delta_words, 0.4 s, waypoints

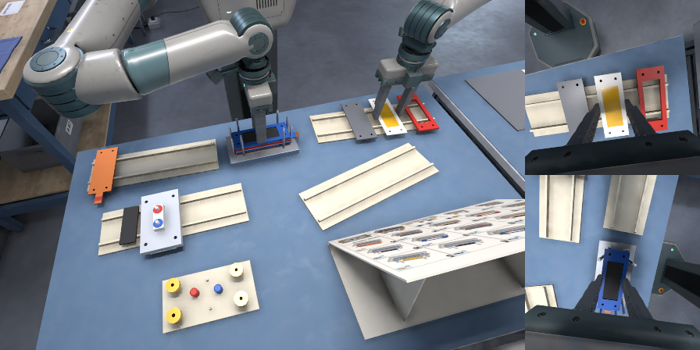R -37 532 508, -1 100 0, -22 0 98, 46. L 333 576 603, -1 100 0, 99 1 13, 57. Base. Camera 603, -4 82 57, 100 5 0

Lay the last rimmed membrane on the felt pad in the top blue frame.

R left 24 up 67 near 21 tipaway 0 open 40 L left 65 up 52 near 15 cw 15 close 8 B500500500
